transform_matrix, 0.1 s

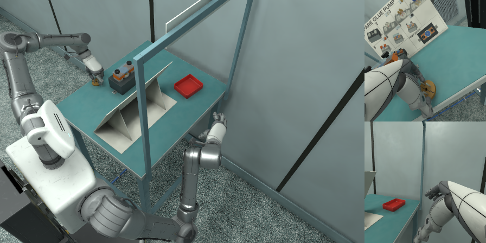R 645 -167 164, 34 63 -70, 89 2 45, 104, tips 9 -10 133, 25 112 135, 7 113 135, -11 113 131. L 514 522 13, 0 0 -100, -11 99 0, 28, tips 15 -20 122, 17 -80 123, 7 -48 69, -11 -46 62. Base. Camera -19 -591 1220, 45 39 -80, 70 -71 5
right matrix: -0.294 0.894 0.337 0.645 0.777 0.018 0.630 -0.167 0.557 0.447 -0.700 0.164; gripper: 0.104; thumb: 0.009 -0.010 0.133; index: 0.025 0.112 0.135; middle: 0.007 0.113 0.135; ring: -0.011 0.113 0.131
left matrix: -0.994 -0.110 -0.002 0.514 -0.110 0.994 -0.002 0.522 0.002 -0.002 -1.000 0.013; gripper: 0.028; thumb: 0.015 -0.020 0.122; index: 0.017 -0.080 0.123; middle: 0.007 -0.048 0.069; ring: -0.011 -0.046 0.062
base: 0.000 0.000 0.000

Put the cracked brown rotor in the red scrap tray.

right matrix: -0.294 0.894 0.337 0.645 0.776 0.018 0.630 -0.168 0.558 0.447 -0.699 0.164
left matrix: -0.994 -0.110 0.000 0.513 -0.110 0.994 -0.002 0.522 0.001 -0.002 -1.000 0.034; gripper: 0.013; thumb: 0.016 -0.035 0.119; index: 0.019 -0.065 0.119; ring: -0.011 -0.046 0.061
